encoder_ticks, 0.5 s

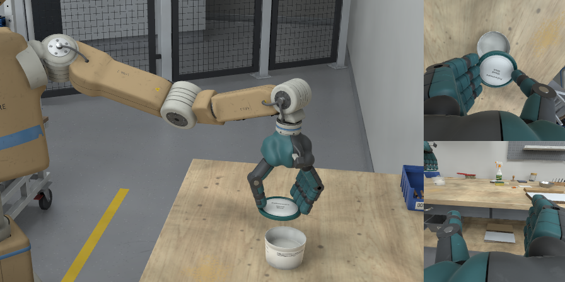R joints 13 32 72 119 -55 -3, 635 -272 74, 66 75 -7, 75 -66 2, 156, tips 0 -96 181, 43 93 184, 14 93 184, -14 93 184, -43 93 184. L joints 52 49 51 -143 112 -131, 594 564 155, -2 0 -100, -45 -89 1, 73, tips 0 54 180, 43 -45 184, 14 -45 184, -14 -45 184, -43 -45 184. Torso joints 583. Camera 1556 -369 868, -74 55 -39, 59 81 1
2200,2410,2862,3403,1428,2018,156,0,-96,181,43,93,184,14,93,184,-14,93,184,-43,93,184,2635,2607,2628,425,3318,554,73,0,54,180,43,-45,184,14,-45,184,-14,-45,184,-43,-45,184,583

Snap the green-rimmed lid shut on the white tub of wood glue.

2202,2409,2861,3402,1427,2018,156,0,-96,181,43,93,184,14,93,184,-14,93,184,-43,93,184,2631,2608,2637,428,3321,558,58,0,41,179,43,-39,183,14,-39,183,-14,-39,183,-43,-39,183,583
